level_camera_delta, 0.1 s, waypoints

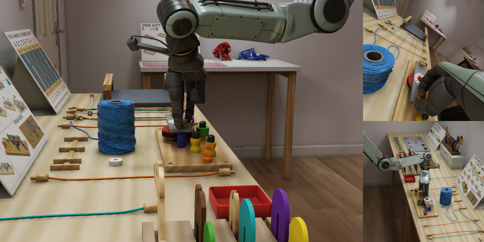R 1 230 1104, 0 100 0, 23 0 97, 37, tips 19 28 149, 31 84 150, 8 84 150, -14 48 80. Camera 318, 0 21 98, 100 -1 0

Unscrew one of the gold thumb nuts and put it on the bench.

R500506500500502500499t500500500i500499500m500500499r500500500
